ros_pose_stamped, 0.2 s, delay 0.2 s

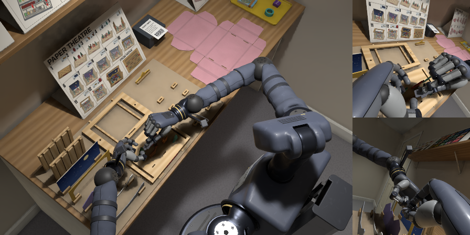R 465 63 1002, 7 79 -61, 36 55 75, 0, tips 15 39 124, 16 54 126, 6 45 65, -10 41 58, -22 41 52. L 476 93 990, -39 -75 -53, -92 32 22, 18, tips 17 -24 107, 17 -70 108, 7 -43 74, -10 -40 66, -22 -40 59. Base. Camera 83 539 2194, 27 -45 -85, -80 -60 7
right_pose: {position: {x: 0.4652, y: 0.0630, z: 1.0020}, orientation: {x: -0.178, y: -0.879, z: -0.438, w: 0.051}}
right_gripper: {position: 0.0000}
right_thumb: {thumb_x: 0.0151, thumb_y: 0.0394, thumb_z: 0.1245}
right_index: {index_x: 0.0163, index_y: 0.0540, index_z: 0.1256}
right_middle: {middle_x: 0.0064, middle_y: 0.0447, middle_z: 0.0646}
right_ring: {ring_x: -0.0104, ring_y: 0.0415, ring_z: 0.0576}
right_little: {little_x: -0.0216, little_y: 0.0409, little_z: 0.0524}
left_pose: {position: {x: 0.4757, y: 0.0925, z: 0.9901}, orientation: {x: 0.548, y: -0.681, z: 0.195, w: 0.444}}
left_gripper: {position: 0.0180}
left_thumb: {thumb_x: 0.0170, thumb_y: -0.0237, thumb_z: 0.1065}
left_index: {index_x: 0.0168, index_y: -0.0701, index_z: 0.1079}
left_middle: {middle_x: 0.0065, middle_y: -0.0433, middle_z: 0.0740}
left_ring: {ring_x: -0.0100, ring_y: -0.0402, ring_z: 0.0658}
left_little: {little_x: -0.0218, little_y: -0.0401, little_z: 0.0586}
base: {forward: 0.0000, left: 0.0000, turn_left: 0.000}

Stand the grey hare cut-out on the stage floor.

right_pose: {position: {x: 0.4649, y: 0.0631, z: 1.0022}, orientation: {x: -0.178, y: -0.880, z: -0.438, w: 0.051}}
right_thumb: {thumb_x: 0.0152, thumb_y: 0.0465, thumb_z: 0.1221}
right_index: {index_x: 0.0172, index_y: 0.0461, index_z: 0.1228}
right_middle: {middle_x: 0.0064, middle_y: 0.0448, middle_z: 0.0645}
right_ring: {ring_x: -0.0102, ring_y: 0.0413, ring_z: 0.0577}
right_little: {little_x: -0.0210, little_y: 0.0404, little_z: 0.0530}
left_pose: {position: {x: 0.4856, y: 0.1214, z: 1.0062}, orientation: {x: 0.493, y: -0.748, z: 0.216, w: 0.389}}
left_gripper: {position: 0.0183}
left_thumb: {thumb_x: 0.0169, thumb_y: -0.0235, thumb_z: 0.1067}
left_index: {index_x: 0.0167, index_y: -0.0701, index_z: 0.1078}
left_middle: {middle_x: 0.0065, middle_y: -0.0434, middle_z: 0.0736}
left_ring: {ring_x: -0.0100, ring_y: -0.0402, ring_z: 0.0660}
left_little: {little_x: -0.0208, little_y: -0.0391, little_z: 0.0595}
